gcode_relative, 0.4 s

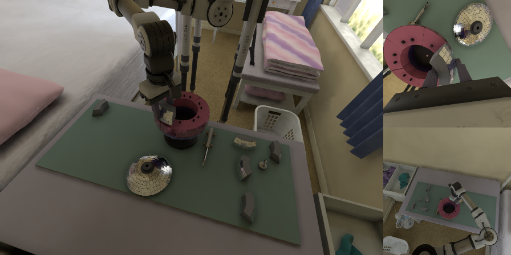R 697 -65 203, -1 1 -100, 86 -50 -1, 40. Base. Camera 1069 97 604, -64 -12 -76, -26 96 7

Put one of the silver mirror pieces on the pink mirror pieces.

G91 G1 X-0.5 Y0.9 Z-4.8 A0.0 B0.0 C0.0 S37.8
